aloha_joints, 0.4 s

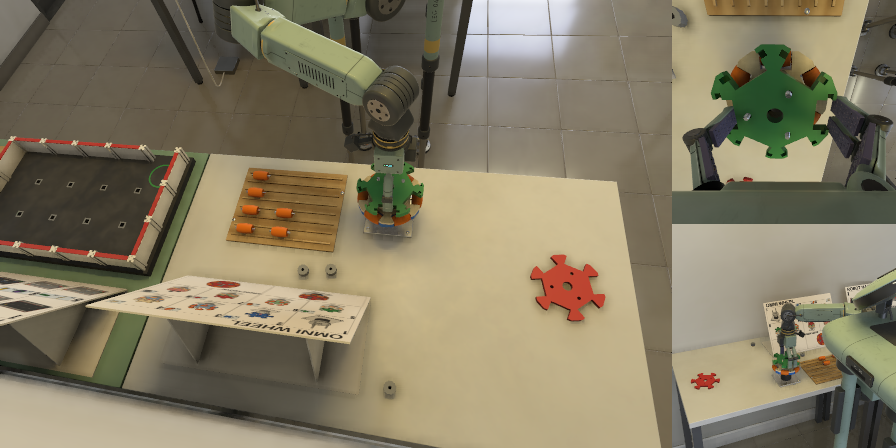R joints 47 109 -86 111 -71 86 153, 673 83 110, 0 0 -100, -100 0 0, 108. Torso joints 614. Base. Camera 1153 135 838, -45 -18 -88, -17 98 -12
[0.826, 1.906, -1.507, 1.935, -1.237, 1.504, 2.676, 0.90, 0.614, 0.000, 0.000, 0.000]

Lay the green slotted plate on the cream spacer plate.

[0.825, 1.895, -1.526, 1.944, -1.252, 1.491, 2.681, 0.82, 0.614, 0.000, 0.000, 0.000]
